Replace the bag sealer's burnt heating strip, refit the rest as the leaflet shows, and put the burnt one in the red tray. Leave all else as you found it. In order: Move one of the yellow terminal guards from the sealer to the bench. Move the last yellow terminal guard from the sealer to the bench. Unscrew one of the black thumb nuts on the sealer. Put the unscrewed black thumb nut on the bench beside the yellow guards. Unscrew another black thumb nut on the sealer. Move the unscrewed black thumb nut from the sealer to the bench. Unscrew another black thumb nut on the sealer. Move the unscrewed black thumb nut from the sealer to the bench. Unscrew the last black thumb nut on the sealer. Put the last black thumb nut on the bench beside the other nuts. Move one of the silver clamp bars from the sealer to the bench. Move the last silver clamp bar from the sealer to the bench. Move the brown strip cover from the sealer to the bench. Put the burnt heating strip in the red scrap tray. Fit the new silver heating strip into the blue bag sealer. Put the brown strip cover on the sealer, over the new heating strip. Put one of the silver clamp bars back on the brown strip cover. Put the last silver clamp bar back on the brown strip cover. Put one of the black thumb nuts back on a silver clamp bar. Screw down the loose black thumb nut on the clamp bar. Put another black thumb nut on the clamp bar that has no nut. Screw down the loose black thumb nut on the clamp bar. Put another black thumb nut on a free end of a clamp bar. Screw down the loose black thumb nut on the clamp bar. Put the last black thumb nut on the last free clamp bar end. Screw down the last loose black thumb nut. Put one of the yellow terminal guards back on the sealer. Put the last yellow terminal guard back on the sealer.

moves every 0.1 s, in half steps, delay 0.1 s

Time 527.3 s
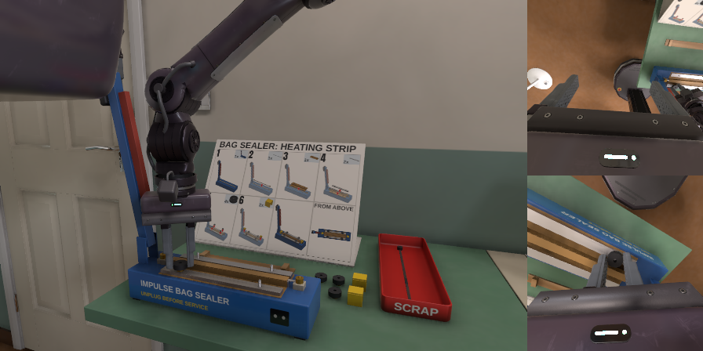C510 R463567387500600500402500479024e519449376 L403488452500600500594500465110e349411401

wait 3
R501500498500526500500
R501500498500556500500
R502500496500578500506
R502498496500594500500
R502498496500602500500e516530490
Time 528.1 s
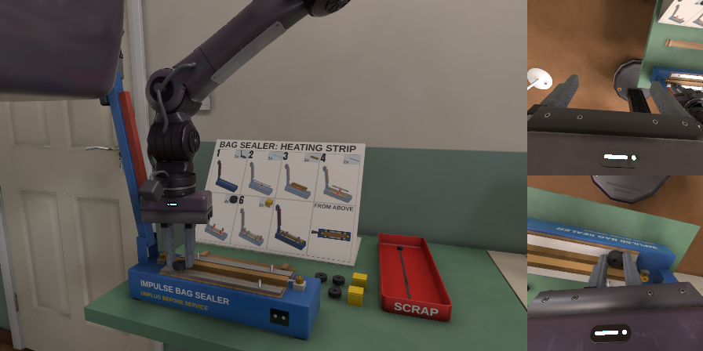C510 R463567388500600500401500517023e521453375 L403489452500600500594500465110e349411401

R500500496500604500500e513528491
R500500496500604500500e514530489
R500500496500604500500e512532488
R499500497500604500500e512532488
R499500497500604500500e510530489
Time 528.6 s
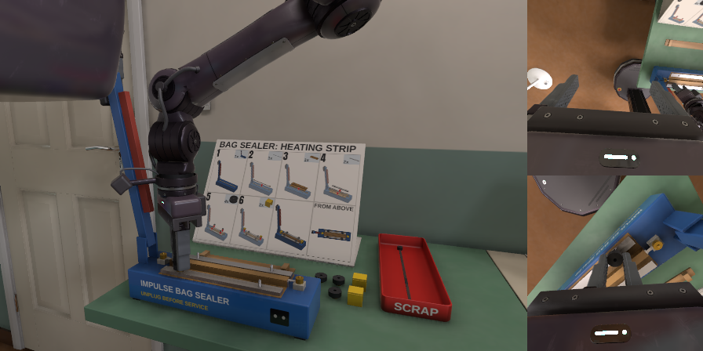C510 R463567388500600500461500592023e526461372 L404488452500600500594500465110e349411401

R499500497500602500500e508530488
R499498497500602500500e508528488
R498498499500604500500e508528488
R498498499500604500500e505526489
R498498499502604501500e502506496
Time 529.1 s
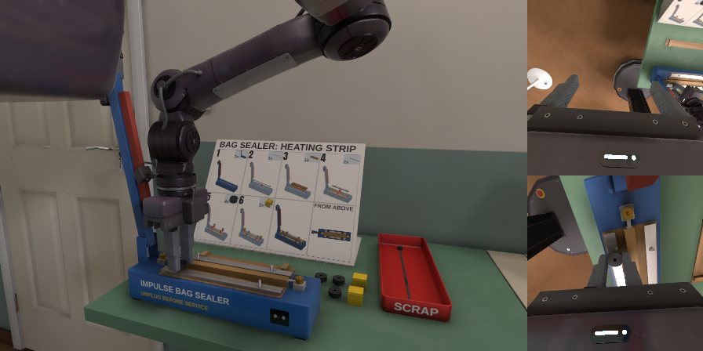C510 R464567387500600500556500583023e528469368 L403489452500600500594500465110e349411401

R500498500502600501500e503500499
R500498500502586501500e502508496
R500498500500566500500
R500498500500536500500
hold
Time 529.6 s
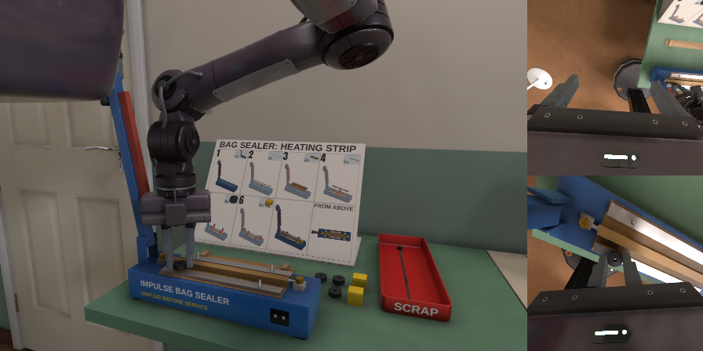C510 R463567387500600499599500512023e529472367 L403488452500600500594500465110e349411401

R502498501502502501500
hold
R502498501502498501514
R502498501502498501509
hold
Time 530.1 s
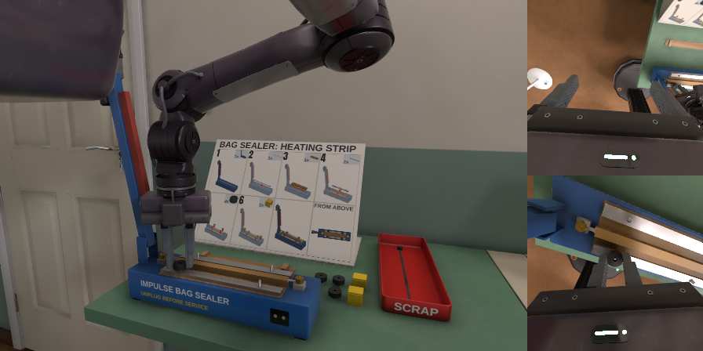C510 R463567387500600499600500507023e529472367 L403488452500600500594500465110e349411401

hold
R501500498500494500500
R500500496500472500500
R500500496500446500500
R501498498500422500500
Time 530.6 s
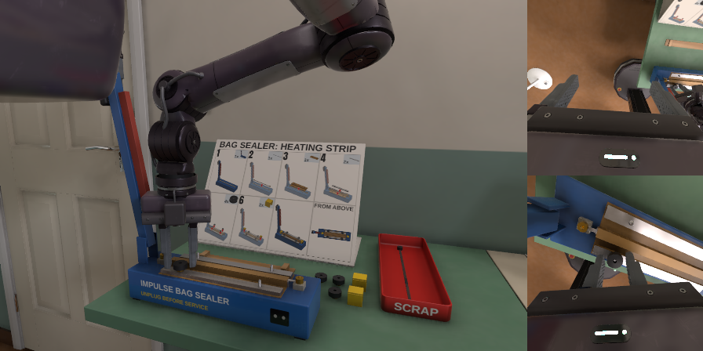C510 R463567387500600500599500512032e529472367 L403489452500600500594500465110e349411401

R501498498500406500500e494472513
R501500498500398500500e491468513
R501500498502396501500e491470513
R502500496502398501500e489472513
R502498496500398500500e490472511
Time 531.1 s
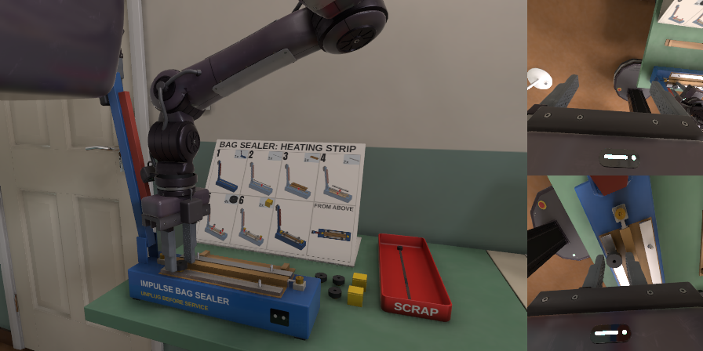C510 R463567388500600500550500587032e527465370 L403489452500600500594500465110e349411401

R501498498500396500500e488470512
R501500498500396500500e485470513
R499498497500398500500e483472512
R500498500500398500500e483470512
R502500496500396500500e483468512
